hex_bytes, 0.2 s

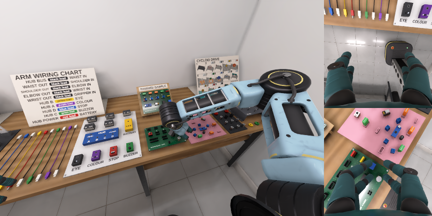R 101 434 348, 33 86 39, 75 1 -66, 22, tips 19 -19 131, 19 19 131, -19 19 131, -19 -19 131. L -434 311 50, 0 100 0, 94 0 35, 112, tips 19 66 131, 19 -66 131, -19 -66 131, -19 66 131. Base. Camera 1301, 0 63 77, 100 0 0

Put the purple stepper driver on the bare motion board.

9CA7DC894904869666CCC800800800800800800800800800800800800800800800800800800000800800800800800800800800800800800800800800800
